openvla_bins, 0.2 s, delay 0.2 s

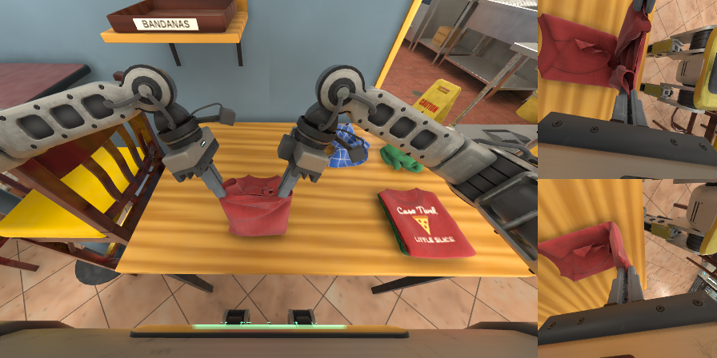R 31 23 384, -34 75 56, 4 61 -79, 4. L -104 24 385, 34 76 56, -5 60 -79, 4. Base. Head 0 52. Camera 516, 0 -62 -79

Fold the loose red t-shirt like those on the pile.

128 119 143 131 128 128 0 128 119 144 128 128 128 14 128 128 128 128 128
